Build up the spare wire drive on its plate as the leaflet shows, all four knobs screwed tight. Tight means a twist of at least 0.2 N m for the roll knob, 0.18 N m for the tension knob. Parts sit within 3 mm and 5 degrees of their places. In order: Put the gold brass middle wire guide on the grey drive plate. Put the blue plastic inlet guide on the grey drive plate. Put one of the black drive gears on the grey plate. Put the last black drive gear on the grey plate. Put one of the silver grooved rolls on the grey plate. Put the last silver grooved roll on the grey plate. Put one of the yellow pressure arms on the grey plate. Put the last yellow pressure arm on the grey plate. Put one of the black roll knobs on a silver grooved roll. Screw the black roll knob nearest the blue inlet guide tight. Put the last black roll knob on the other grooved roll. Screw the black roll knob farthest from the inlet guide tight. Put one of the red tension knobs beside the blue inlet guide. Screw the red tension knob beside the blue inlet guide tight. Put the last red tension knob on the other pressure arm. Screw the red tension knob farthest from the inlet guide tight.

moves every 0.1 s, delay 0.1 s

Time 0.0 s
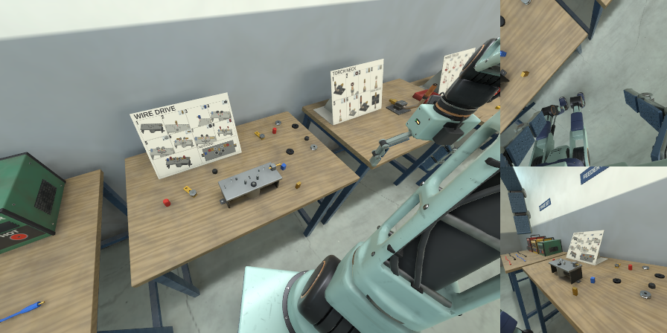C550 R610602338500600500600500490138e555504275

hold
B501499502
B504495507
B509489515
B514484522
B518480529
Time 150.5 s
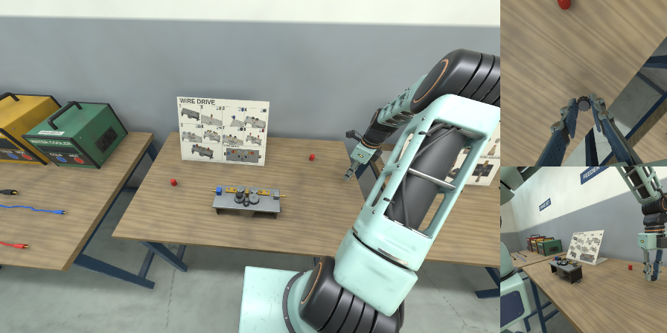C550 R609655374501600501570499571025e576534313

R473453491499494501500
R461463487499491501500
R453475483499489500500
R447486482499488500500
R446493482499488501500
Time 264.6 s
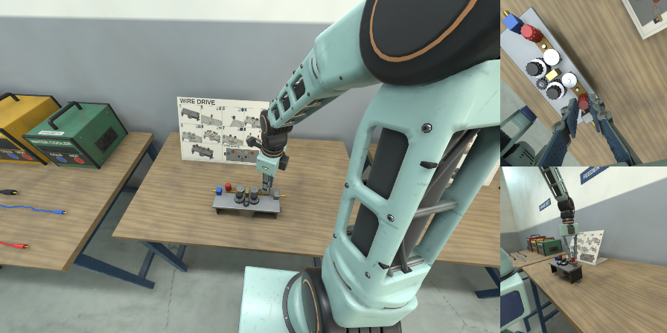C550 R516639345500600500554500584022e533506287

R500500501500554500500
R500500501501555500500
R500499501501555500500
R500499501500551500500
R500499501500539500500
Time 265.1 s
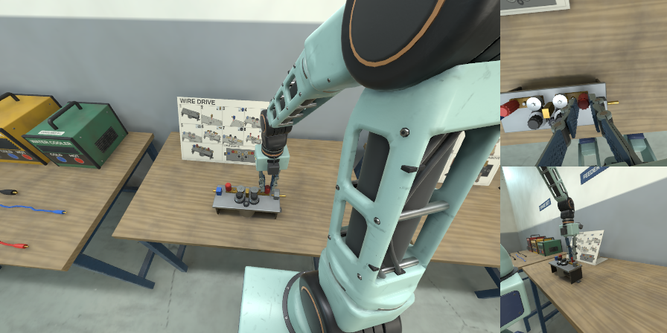C550 R516639345500600500600500497022e530506286

R500499501501525500500
R500499501501519500500
R500499501500518500500
R500499501500518500500
R500499501500521500500
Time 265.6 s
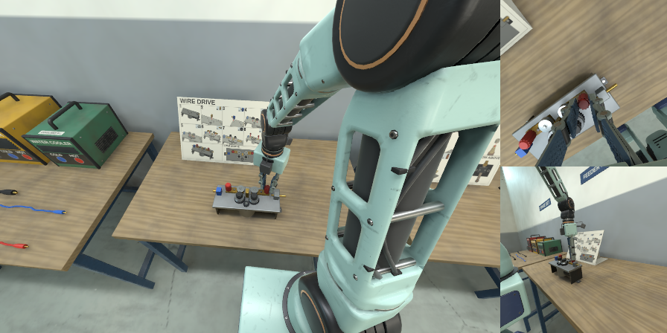C550 R516639345500600500588500452022e528506286

R500499501500533499500
R500499500501547499500
R500499500501553499500
R500499501500555500500
R500499501500554500500
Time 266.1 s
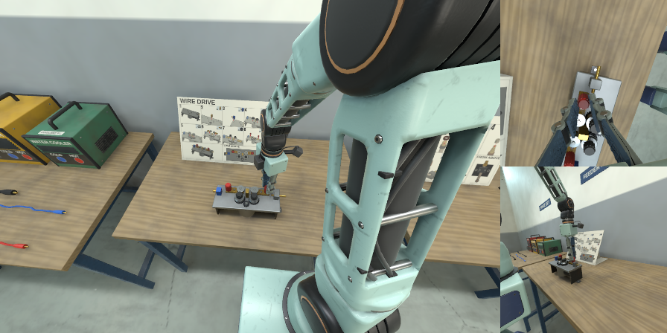C550 R516639345500600500529500404022e525506285

R500499500501555499500
R500499500501555499500
R501499500500550500510
R501499500500533500507
hold
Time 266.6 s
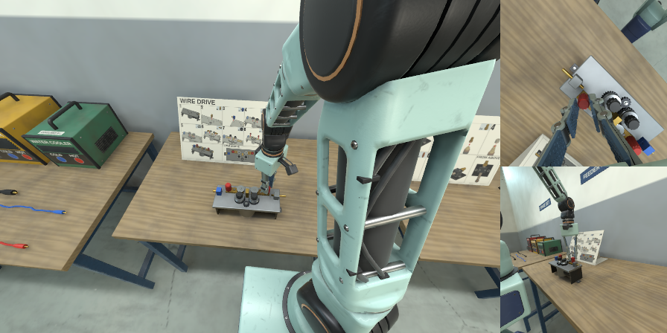C550 R516639345500600500437500422026e521506284

R499500500500495500500
R500501500500485500500
R500501500500481500500
R500500499500481500500
R500499500500482500500
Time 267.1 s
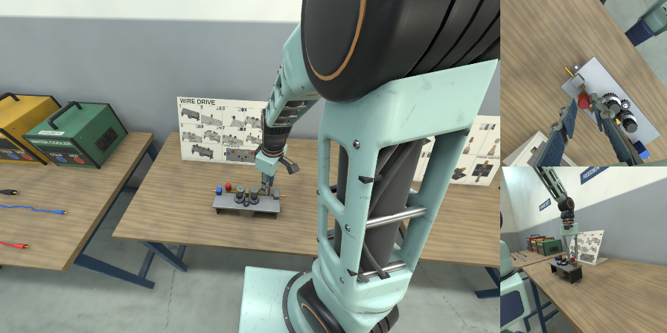C550 R516639345500600500451500413029e521506284

R500500500500480500500
R500500500500466500500
R500500500500452500500
R500500500500447500500
R500500500499445500500
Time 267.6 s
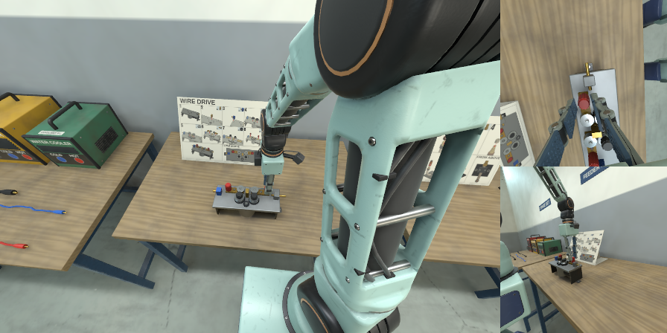C550 R516639345500600500514500401029e524506285

R500500500499446501500
R500500500500445501500
R500500500500445500500
R500500500500445500500
R500500500499446500500
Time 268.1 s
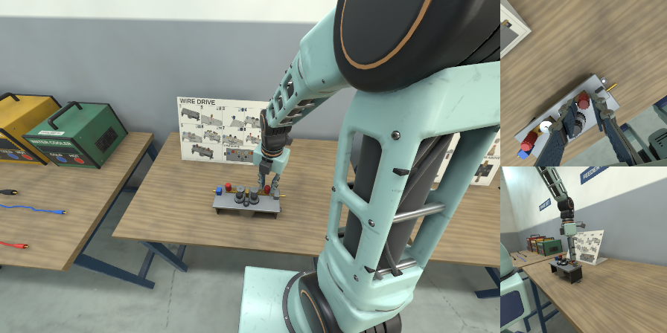C550 R516639345500600500593500463029e528506286

R500500500500446500500
R500500500500445501500
R500500500499445501500
R500500500500446500500
R500500500500446500500
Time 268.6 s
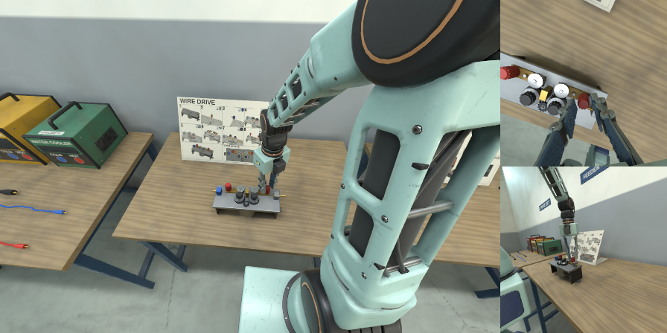C550 R516639345500600500579500561029e532506287

R500500500500445500500
R500500500500444500500
R499500500500445500500
R499500500500446501500
R500500500500446501500
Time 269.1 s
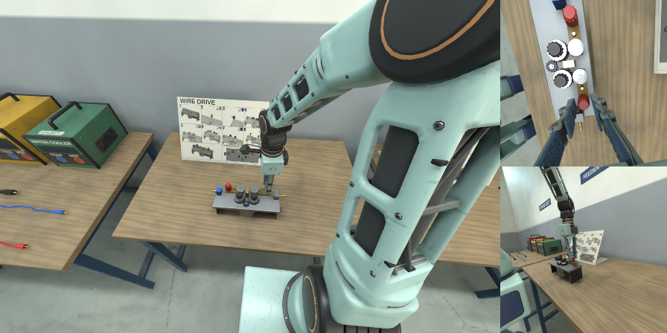C550 R516639345500600500486500599029e536506288

R501500500500446500500
R500500500500445500500e505501501
R499500500500448500500
R500500500500469500500
R501500500500490500500
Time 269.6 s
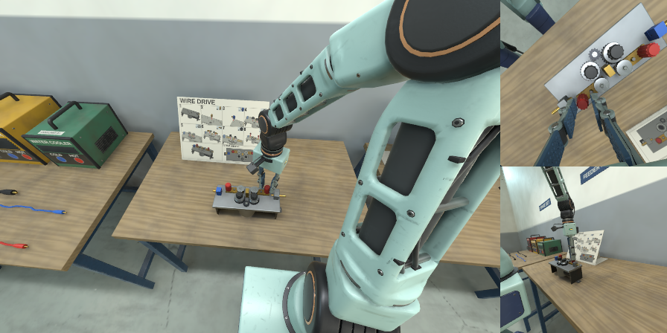C550 R516639345500600500410500544029e540507288

hold
hold
R500500500500502500488
R500500500500506500500
R500500500500524500500
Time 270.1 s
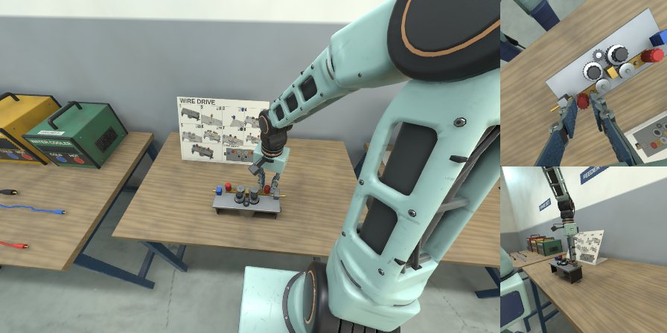C550 R516639345500600500409500542024e540507288

R499500500500544500500
R499500500500553500500
R499500500500555500494
R499500500500554500500
R499500500500554500500
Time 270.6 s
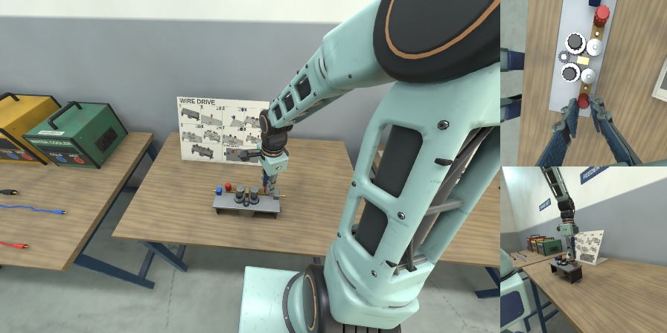C550 R516639345500600500473500596022e537506288

R499500500500555500500
R499500501500555500500
R499500501500555500500
R499500501500554499500
R499500501500553499500
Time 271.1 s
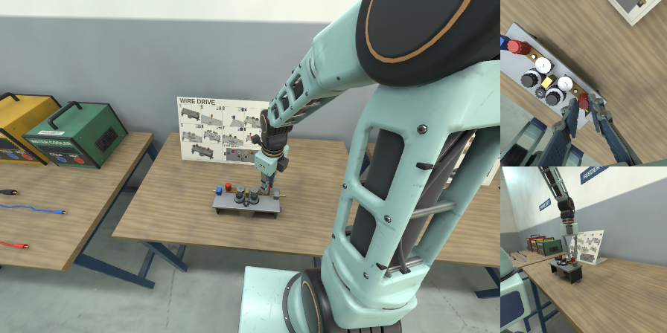C550 R516639345500600500570500572022e533506287

R499500501500554500500
R500500501501554500500
R500500501501552500500
R500500501501539500500
R500500501500525500500
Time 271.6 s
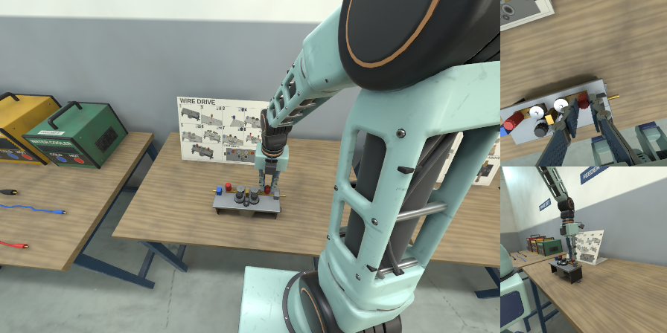C550 R516639345500600500598500481022e529506286

R500500501500519500500
R500500501500518500500
R500500501500518499500
R500500501500520499500
R500500501501533500500
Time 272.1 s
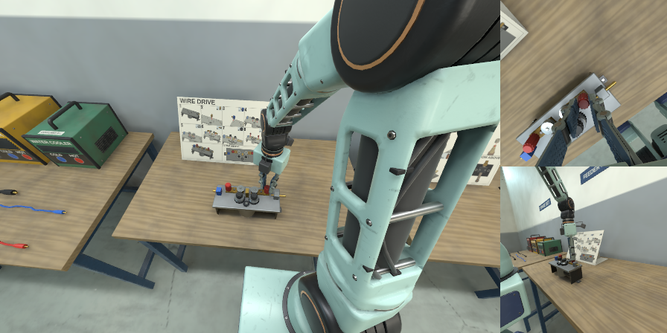C550 R516639345500600499584500446022e527506286

R500500501501547500500
R500499501500552499500
R500499501500554499500
R501499501501555499500
R501499500501551500500
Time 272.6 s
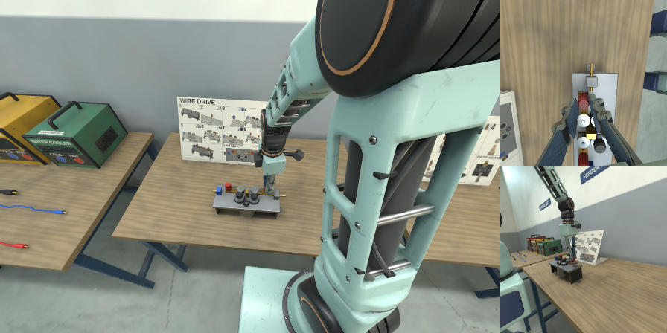C550 R516639345500600500508500400022e524506285

R501499500501539500500
R501499500500526500500
R500499500500520499500
R500499500500518499500
R501499500500517500500
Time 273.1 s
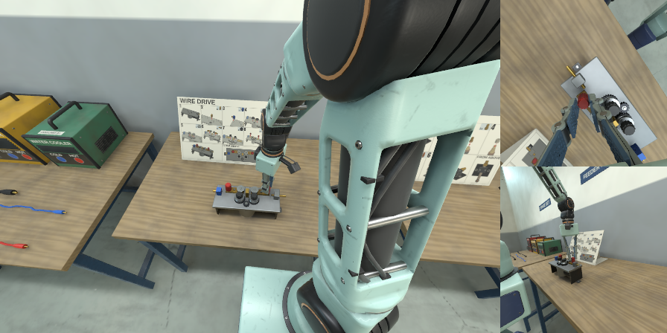C550 R516639345500600500450500413022e522506284

R501499500500517500510
R501499500500512500508
R500500500500501500500
R500501500500478500500
R500500500500456500500
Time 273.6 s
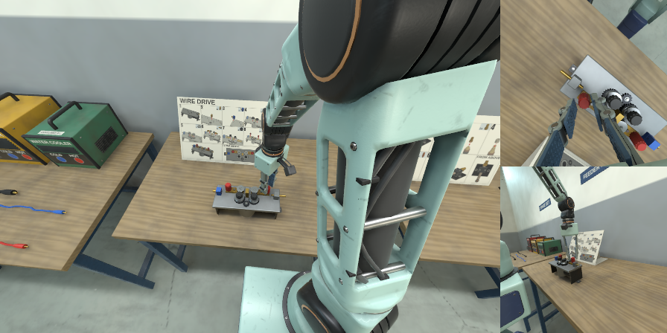C550 R516639345500600500439500421030e521506284

R500500500500447500500
R499500499500445500500
R499500500500445500500
R500500500499446500500
R500500500499445500500
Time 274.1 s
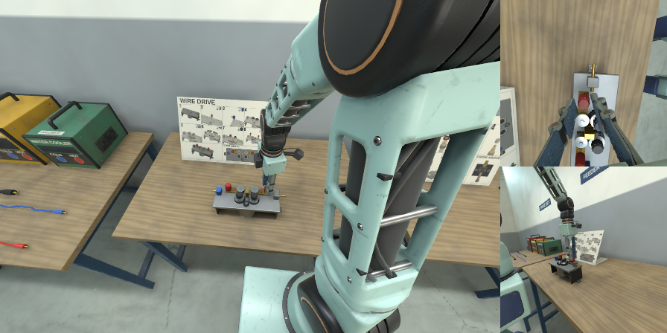C550 R516639345500600500534500406030e525506285

R500500500500445501500
R500500500500444501500
R500500500500445500500
R500500500500445500500
R500500500499445500500
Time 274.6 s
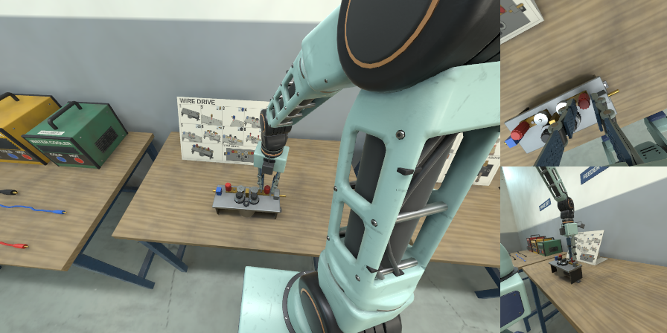C550 R516639345500600501598500482030e529506285

R500500500499445500500
R500500500500445500500
R500500500500445501500
R500500500500445501500
R500500500500446500500
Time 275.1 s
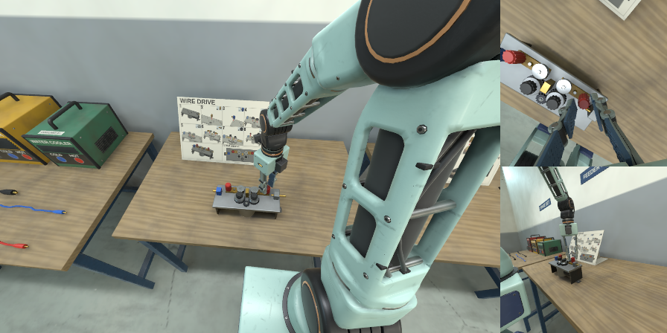C550 R516639345500600500564500577030e533506287

R500500500500446500500
R500500500500445500500
R500500500500446500500
R500500500500445500500
R500500500500445501500
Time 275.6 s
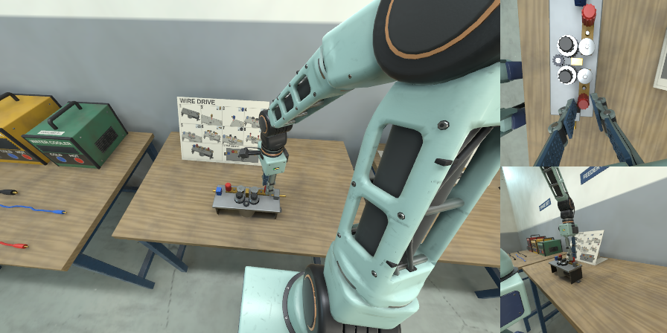C550 R516639345500600500466500594030e537506288

R500500500500446501500
R500500500500450500500
R500500500500469500500
hold
hold
